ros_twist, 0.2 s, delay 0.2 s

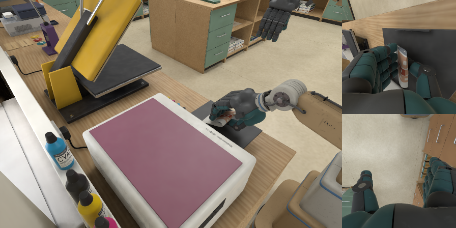R 662 -241 248, 0 0 -100, 0 100 0, 156, tips 0 -96 181, 43 93 184, 14 93 184, -14 93 184, -43 93 184. L 522 354 103, 67 0 -74, -74 0 -67, 7, tips 0 18 180, 43 -15 183, 14 -15 183, -14 -15 183, -43 -15 183. Camera 227 895 635, 55 -50 -67, -67 -74 0

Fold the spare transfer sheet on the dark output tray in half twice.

right_twist: {linear: {x: 0.000, y: 0.000, z: 0.000}, angular: {x: 0.00, y: 0.00, z: 0.00}}
right_gripper: {position: 0.156}
right_thumb: {thumb_x: 0.000, thumb_y: 0.000, thumb_z: 0.000}
right_index: {index_x: 0.000, index_y: 0.000, index_z: 0.000}
right_middle: {middle_x: 0.000, middle_y: 0.000, middle_z: 0.000}
right_ring: {ring_x: 0.000, ring_y: 0.000, ring_z: 0.000}
right_little: {little_x: 0.000, little_y: 0.000, little_z: 0.000}
left_twist: {linear: {x: -0.027, y: -0.002, z: 0.021}, angular: {x: 0.02, y: 0.40, z: 0.00}}
left_gripper: {position: 0.036}
left_thumb: {thumb_x: 0.000, thumb_y: 0.092, thumb_z: 0.005}
left_index: {index_x: 0.000, index_y: -0.086, index_z: 0.005}
left_middle: {middle_x: 0.000, middle_y: -0.086, middle_z: 0.005}
left_ring: {ring_x: 0.000, ring_y: -0.086, ring_z: 0.005}
left_little: {little_x: 0.000, little_y: -0.086, little_z: 0.005}
